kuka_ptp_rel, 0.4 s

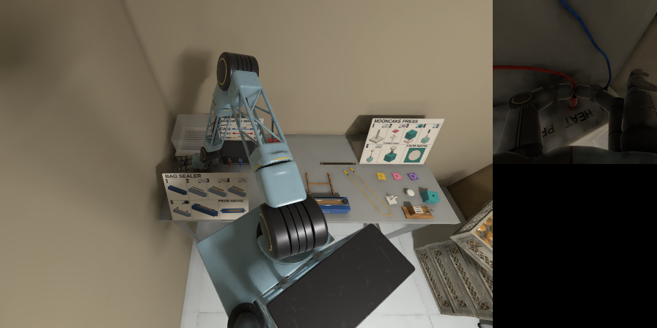R joints 17 73 19 108 -10 -22 -66, 726 88 34, 43 28 -86, 36 82 45, 0, tips 0 -14 157, 30 105 172, 0 9 159, -30 109 169. Torso joints 809. Base. Head -32 57. Camera 0 167 1096, 46 -28 -84, -52 -85 0

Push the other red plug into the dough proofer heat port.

PTP_REL {A1 -0.09, A2 -0.25, A3 0.03, A4 -0.02, A5 0.09, A6 0.22, A7 0.09}
GRIP(0.1)
SET_index({index_x 0.0, index_y -1.3, index_z 0.7})
SET_ring({ring_x 0.0, ring_y -6.1, ring_z 3.0})
